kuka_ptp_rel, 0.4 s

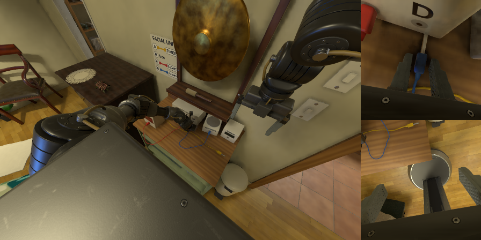R joints 119 0 -99 97 -77 28 -172, 457 9 466, 0 0 -100, 0 -100 0, 110. L joints 48 37 -86 76 -27 -39 108, 593 309 19, 50 4 -87, 9 -100 0, 27. Torso joints 888. Base. Camera 110 46 798, 49 38 -78, 61 -79 0

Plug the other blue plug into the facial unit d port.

R: PTP_REL {A1 -0.01, A2 0.01, A3 -0.03, A4 -0.04, A5 0.01, A6 0.00, A7 -0.06}
L: PTP_REL {A1 -0.10, A2 0.11, A3 -0.02, A4 0.19, A5 0.08, A6 -0.06, A7 -0.02}
L: GRIP(1.2)
